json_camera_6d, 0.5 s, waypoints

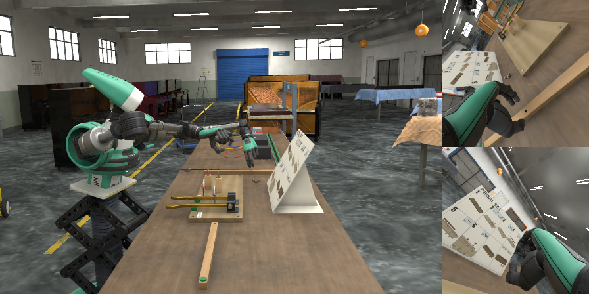R 30 8 1700, 58 78 -23, 74 -62 -26, 14, tips 17 27 106, 17 67 108, 6 44 74, -10 40 66, -21 39 59. L 160 89 2097, 28 95 16, 8 -19 98, 37, tips 15 -21 124, 24 -73 125, 6 -73 125, -10 -40 66, -21 -39 60. Base. Camera 1376, -2 -98 -18
{"right": {"position": [0.030, 0.008, 1.700], "rotation": [0.346, 0.019, 0.938, 0.738, -0.623, -0.260], "gripper": 0.014, "thumb": [0.017, 0.027, 0.106], "index": [0.017, 0.067, 0.108], "middle": [0.006, 0.044, 0.074], "ring": [-0.010, 0.040, 0.066], "little": [-0.021, 0.039, 0.059]}, "left": {"position": [0.160, 0.089, 2.097], "rotation": [-0.957, 0.261, 0.124, 0.075, -0.189, 0.979], "gripper": 0.037, "thumb": [0.015, -0.021, 0.124], "index": [0.024, -0.073, 0.125], "middle": [0.006, -0.073, 0.125], "ring": [-0.010, -0.040, 0.066], "little": [-0.021, -0.039, 0.060]}, "base": [0.000, 0.000, 0.000]}

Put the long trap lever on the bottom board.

{"right": {"position": [0.030, 0.008, 1.700], "rotation": [0.346, 0.019, 0.938, 0.738, -0.623, -0.260], "gripper": 0.014, "thumb": [0.017, 0.026, 0.107], "index": [0.017, 0.067, 0.108], "middle": [0.006, 0.044, 0.075], "ring": [-0.010, 0.040, 0.066], "little": [-0.021, 0.039, 0.059]}, "left": {"position": [0.160, 0.122, 2.104], "rotation": [-0.958, 0.260, 0.124, 0.075, -0.190, 0.979], "gripper": 0.037, "thumb": [0.015, -0.021, 0.124], "index": [0.024, -0.072, 0.125], "middle": [0.006, -0.072, 0.125], "ring": [-0.010, -0.040, 0.066], "little": [-0.021, -0.039, 0.060]}, "base": [0.000, 0.000, 0.000]}
